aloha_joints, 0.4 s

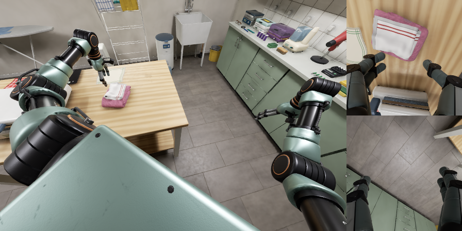R joints 54 0 56 0 -110 -90, 656 -236 162, 0 0 -100, 0 100 0, 126, tips 0 -75 146, 12 74 147, -12 74 147. L joints 14 76 69 64 -95 24, 406 721 218, 0 15 -99, -71 -70 -11, 71, tips 0 45 146, 12 -44 147, -12 -44 147. Torso joints 810. Camera 116 40 681, 49 30 -82, 53 -85 0
[0.250, 1.330, 1.212, 1.117, -1.663, 0.418, 0.57, 0.000, 0.045, 0.146, 0.012, -0.044, 0.147, -0.012, -0.044, 0.147, 0.945, 0.000, 0.983, 0.000, -1.927, -1.571, 1.00, 0.000, -0.075, 0.146, 0.012, 0.074, 0.147, -0.012, 0.074, 0.147, 0.810]

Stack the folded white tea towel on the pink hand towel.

done
